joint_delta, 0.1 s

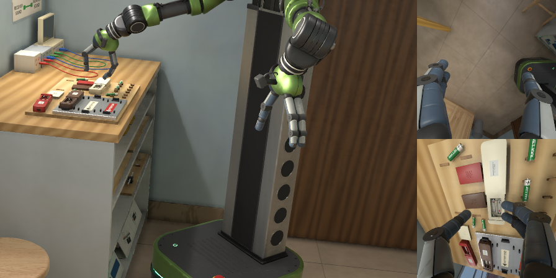R joints 24 -21 94 -39 -24 -135, 368 -395 883, 17 -20 -97, -74 63 -26, 54, tips 0 -36 145, 12 34 147, -12 34 147. L joints 51 28 60 23 -115 33, 440 592 985, 10 7 -99, -16 -98 -9, 126, tips 0 75 145, 12 -74 147, -12 -74 147. Torso joints 840. Base. Camera 1401 1517 1413, -60 -73 -33, -79 61 10

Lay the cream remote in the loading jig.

R527543489618367311501t500500500i500500500m500500500 L500499502500499500500 B500500500
